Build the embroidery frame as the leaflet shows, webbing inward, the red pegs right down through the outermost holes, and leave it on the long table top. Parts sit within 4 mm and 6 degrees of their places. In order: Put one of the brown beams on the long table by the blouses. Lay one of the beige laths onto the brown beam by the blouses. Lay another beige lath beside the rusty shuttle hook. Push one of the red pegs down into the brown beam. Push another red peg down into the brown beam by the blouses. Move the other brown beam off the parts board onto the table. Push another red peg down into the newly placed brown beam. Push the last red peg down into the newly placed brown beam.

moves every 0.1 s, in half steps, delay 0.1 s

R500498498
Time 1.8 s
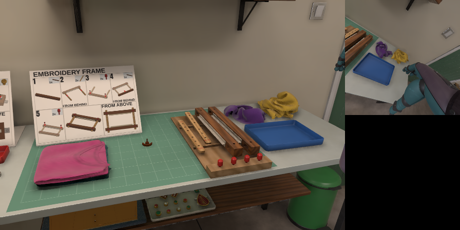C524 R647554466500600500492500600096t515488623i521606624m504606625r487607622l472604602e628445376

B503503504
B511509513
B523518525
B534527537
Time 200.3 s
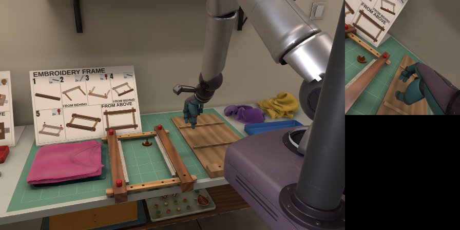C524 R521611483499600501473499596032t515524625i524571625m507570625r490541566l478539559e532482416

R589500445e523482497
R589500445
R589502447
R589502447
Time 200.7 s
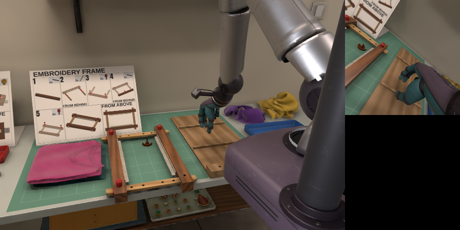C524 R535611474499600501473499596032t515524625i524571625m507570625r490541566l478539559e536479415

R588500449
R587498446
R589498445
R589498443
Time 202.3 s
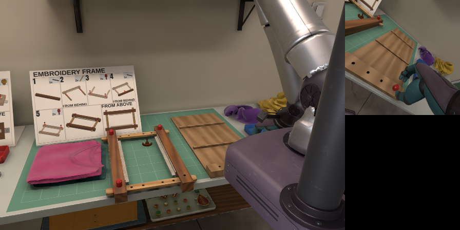C524 R578618450499600501473499596032t515524625i524571625m507570625r490541566l478539559e556487433

hold
hold
hold
hold
R498500498
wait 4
R500500498
R500504498
R498508498
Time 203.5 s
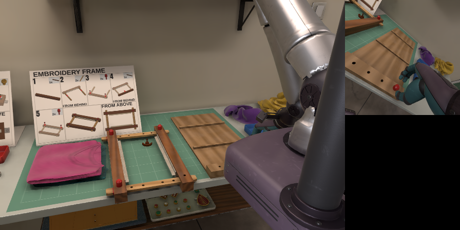C524 R578618449499600501473499596032t515524625i524571625m507570625r490541566l478539559e556487433

R498512498
R498514498
R499516496
R499516496
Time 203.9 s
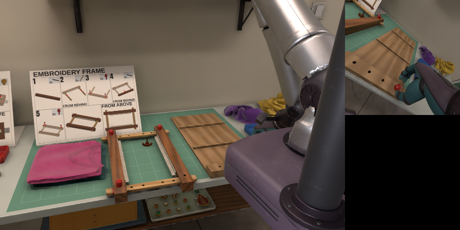C524 R577620449499600501473499596032t515524625i524571625m507570625r490541566l478539559e555489434

R499516494
R501512496
R501510496
hold
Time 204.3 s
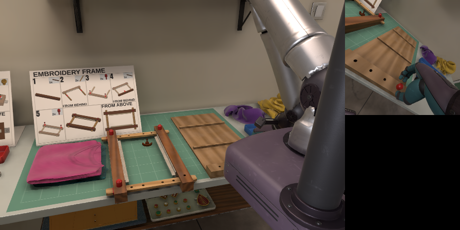C524 R577623449499600501473499596032t515524625i524571625m507570625r490541566l478539559e555492436

hold
hold
hold
Rt500506500i500495500m500495500
hold
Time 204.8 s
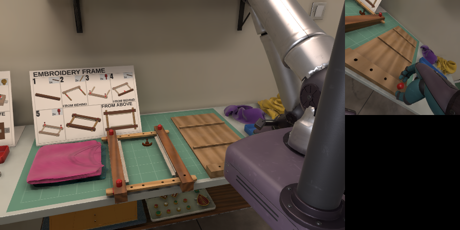C524 R577624449499600501473499596032t515524625i524570625m507570625r490541566l478539559e555493437

Rt500506500m500495500
Rt500505500i500495500m500495500
Rt500505500i500495500m500495500
Rt500505500i500495500m500495500
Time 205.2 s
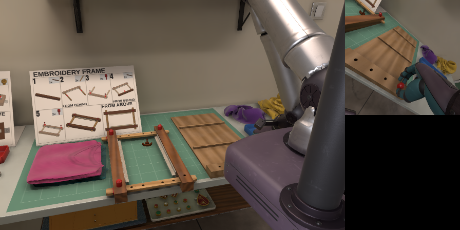C524 R577624449499600501473499596018t515531625i524564625m507563625r490541566l478539559e555493437

Rt500505500i500495500m500495500
Rt500501499i500495500m499500500
Rt500500499i500495500
Rt500507498i500499499m500497499
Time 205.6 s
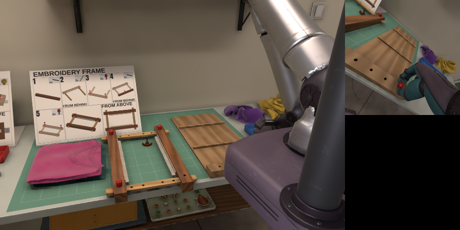C524 R577624449499600501473499596013t515532625i524559626m506561626r490541566l478539559e555493437

Rt501514497i499497499m500494498r500500498l500500498
Rr500500497l501500497
Rt501513496i499495498m500493497
Rt501513496i499494498m500492497r500500497l501501498
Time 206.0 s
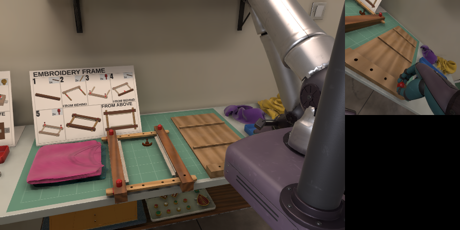C524 R577624448499600501473499596010t515535625i524559626m506561626r490541563l479539557e555493437

Rr500500497l501500498
Rt501514496i499494498l500500498
Rt501514495r500500497l500500498
Rt502515495m499491496l500500498
Rr500501497l500501498
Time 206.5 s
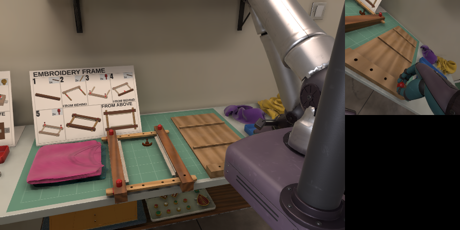C524 R577624448499600501473499596010t515535625i524558625m507561626r490540560l479540554e555493437

Rl500501498
Rt501516495
Rr499501498l500501499
Rl500501499
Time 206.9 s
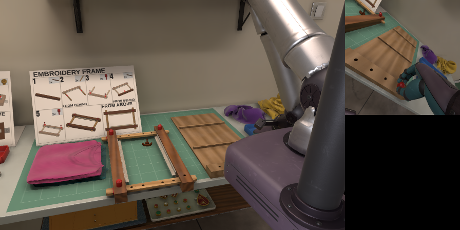C524 R577624448499600501473499596009t516535625i524558625m506560626r490541557l479541552e555493437

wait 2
R502496500t501518493i498493497m500490495r500501500
R502492498
R502486498
R500480498m500490496
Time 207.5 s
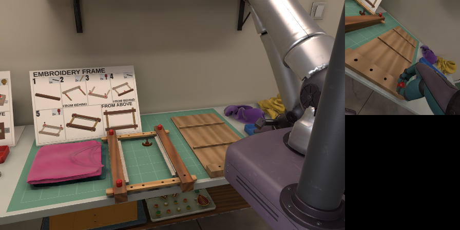C524 R577623449499600501473499596009t516535624i524558625m506560625r490543556l478542551e555492437

R500478498
R500478498
R500478498t500517494
R500478498
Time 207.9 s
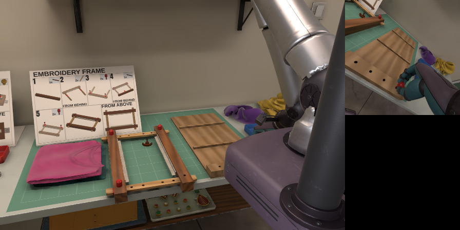C524 R577620449499600501473499596009t516536624i524558625m506561626r490543556l478542551e556489434

R500478498
R501478496
R500478498
R500478498
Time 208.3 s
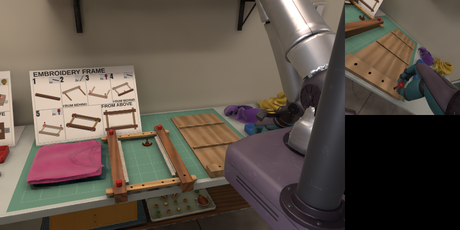C524 R577616448499600501473499596009t516536624i524558625m506561626r490543556l478542551e556485431

R502480498
R502484498
R502490498
hold
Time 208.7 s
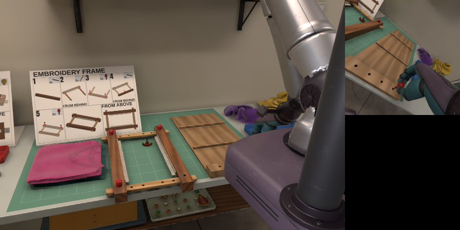C524 R577613448499600501473499596009t516536624i524558625m506561626r490543556l478542551e557481428

hold
hold
R487496493m499489495e483496492
R472492488e471490482
R451490482e457486471
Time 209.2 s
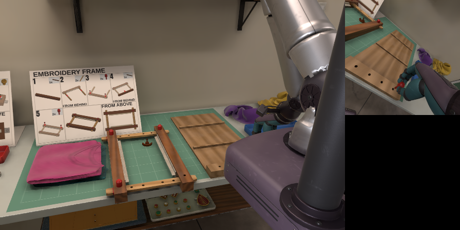C524 R576613448499600501473499596009t516536624i524558625m506561626r490543556l478542551e556480427

R435490478e450482463
R426492474e443482460
R420494471e439486457
R421498469t499516495e437490458
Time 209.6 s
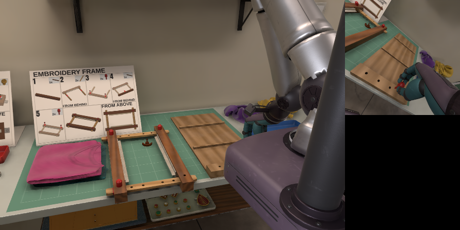C524 R566612445499600501473499596009t516536624i524558625m505560625r490543556l478542551e549478422

R421500467
R419502467500500500500
R419500465
R419498465
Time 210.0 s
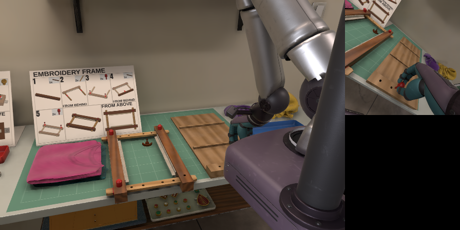C524 R553612440499600501473499596009t515536625i523558625m505560625r490543556l478542551e539477415

R421498467
R421500469
R419500469
R419500469
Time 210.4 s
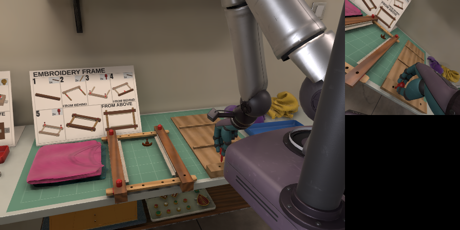C524 R540612435499600501473499596009t515536625i523558625m505560625r490543556l478542551e530476406

R417498468
R419500467
R421502467
R423506468e459506424
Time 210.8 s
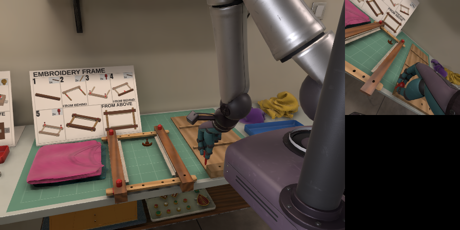C524 R526612430499600501473499596009t515536625i523558625m505560625r490543556l478542551e523475394

R427508469
R438510473i499494498m500488494
R452512478
R470508486
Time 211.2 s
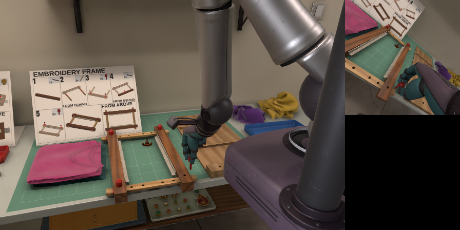C524 R515613426499600501473499596009t515535625i524558625m505560625r490543556l478542551e517476383

hold
hold
hold
hold
hold
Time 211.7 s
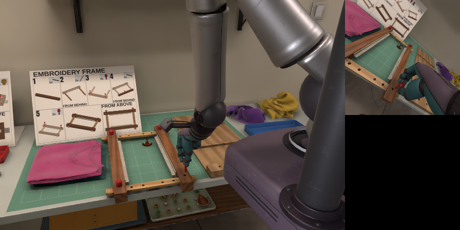C524 R512614424499600501473499596009t515535625i524557625m505560625r490543556l478542551e514477379

hold
R504500501
hold
hold
R504498499t499517494
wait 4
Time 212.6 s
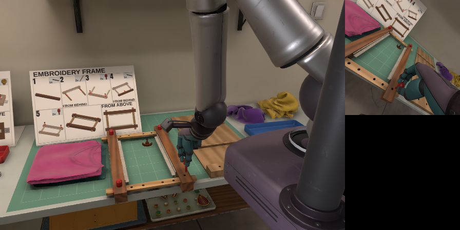C524 R512614424499600501473499596009t515535625i524557625m505560625r490543556l478542551e515477380

R500498498
R499498496
R499500494502500500500
hold
R501502494
R499502494502500502500
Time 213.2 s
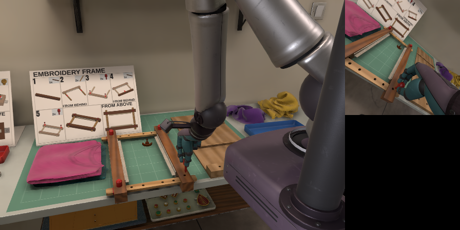C524 R512614424499600501473498596009t515535625i524557625m505560625r490543556l478542551e514478379

R500502492
R500502492
R501500494502500500500
R501500496
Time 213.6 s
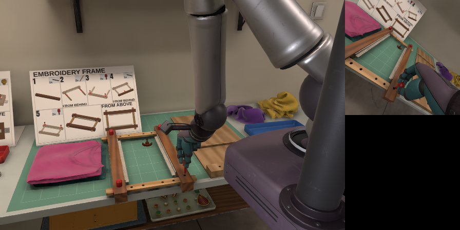C524 R511615423498600502473498596009t515535625i524557625m505560625r490543556l478542551e513478378

hold
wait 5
R502500500
R502502500
R500504500
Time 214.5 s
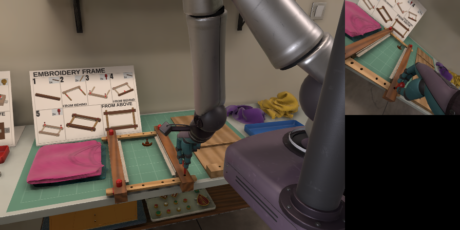C524 R511615423498600503473497596009t515535625i524557625m505560625r490543556l478542551e513479377

hold
R502504498
R502504498
R502506498
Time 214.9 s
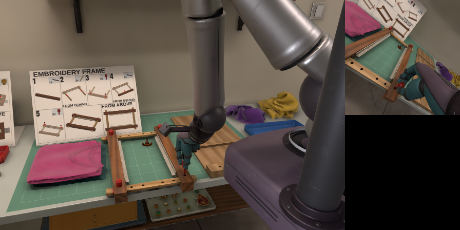C524 R511615423498600503473497596009t515535625i524557625m505560625r490543556l478542551e512479378

R502506500
R502504500
R502504500
R500504498
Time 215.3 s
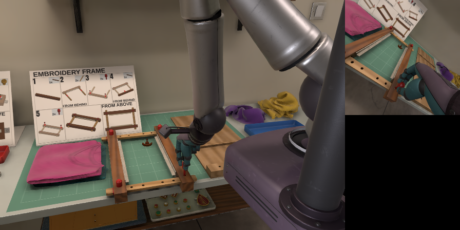C524 R511617423498600503473497596009t515535625i524557625m505560625r490543556l478542551e511480378

R500506498
hold
R502504500
R504504501
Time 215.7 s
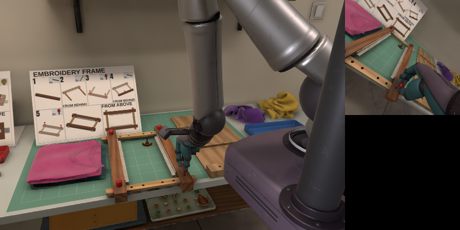C524 R511617422498600503473497596009t515535625i524557625m505560625r490543556l478542551e510481378

R504504501
R504504501
R502504498
R502506498
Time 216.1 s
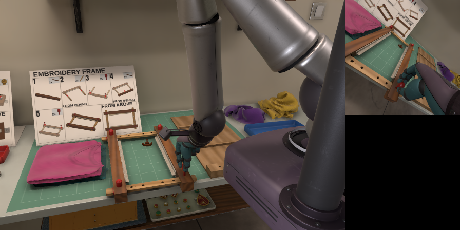C524 R511618423498600503473497596009t515535625i524557625m505560625r490543556l478542551e510482379

R500506498
R500506498
R500506498
R502506498
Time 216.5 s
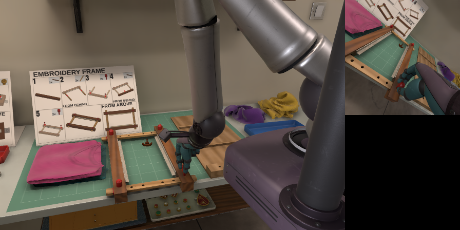C524 R511619423498600503473497596009t515535625i524557625m505560625r490543556l478542551e509483380

R502506500
R502506500
R502506500
R502506500
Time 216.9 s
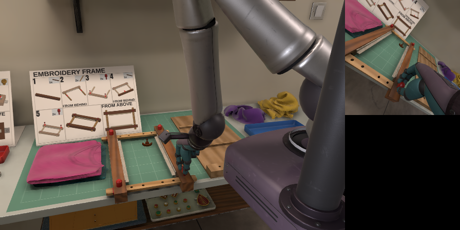C524 R511620423498600503473497596009t515535625i524557625m505560625r490543556l478542551e508484380

R502506498
R502506498
R502506498
R502506498
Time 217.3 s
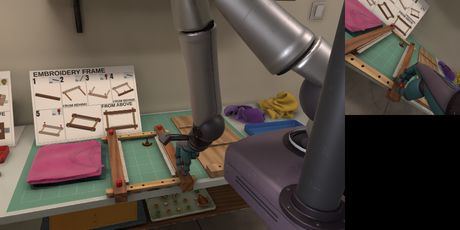C524 R511622423498600503473497596008t515535625i524557625m505560625r490543556l478542551e507486381

hold
R502504498t499517494i499496499m501488494
R502504498
R502506498
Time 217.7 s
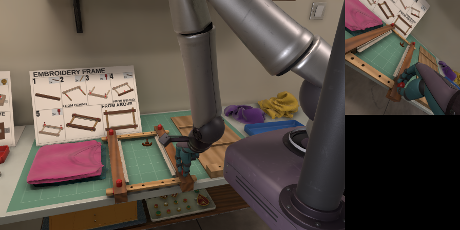C524 R511623423498600503473497596009t515535625i524557625m505560625r490543556l478542551e507487381

R502506500
R502506500
hold
R502504498
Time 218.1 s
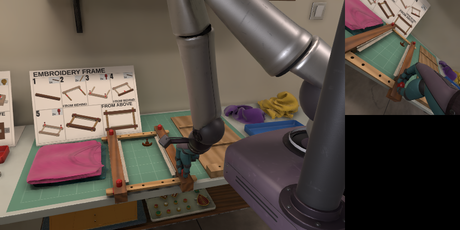C524 R511624423498600503473497596009t514535625i524557625m507561625r490543556l478542551e506488382

R502504498
R500508498
hold
R502498500
hold
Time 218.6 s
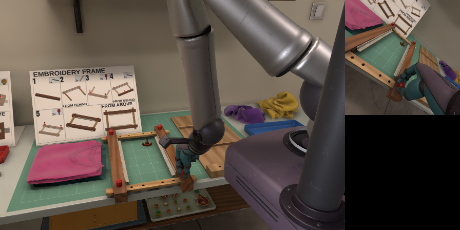C524 R511624423498600502473497596009t514536625i524557625m507561625r490543556l478542551e506488382

hold
Rt501517494
R502500498
hold
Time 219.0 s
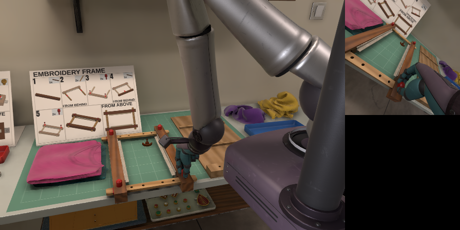C524 R511624423498600502473497596009t514535625i524557625m507561625r490543556l478542551e506488382

Rt501511497i499497499m499492497
R500498498t500503499i500499499m500498499
R500496498t500498500i500502500m500501500
Rt500496500i500504500m501503500
